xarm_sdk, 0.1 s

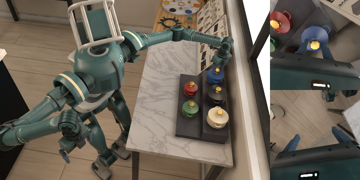R 275 -381 324, 0 0 -100, 0 100 0, 110. L 467 573 181, 0 0 -100, 46 89 0, 46. Base. Camera 737 -598 1216, -41 52 -75, 78 63 1
right.set_servo_cartesian([275.0, -381.2, 324.4, 180.0, 0.0, 180.0])
right.set_gripper_position(850)
left.set_servo_cartesian([467.1, 572.9, 181.1, 179.8, 0.0, 152.8])
left.set_gripper_position(354)
base.move(0.0, 0.0, 0.0)

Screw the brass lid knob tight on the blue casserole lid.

right.set_servo_cartesian([275.0, -381.0, 324.7, 180.0, 0.0, 180.0])
left.set_servo_cartesian([467.8, 572.2, 181.1, 179.8, 0.0, 178.3])
base.move(-0.1, -0.2, 0.0)
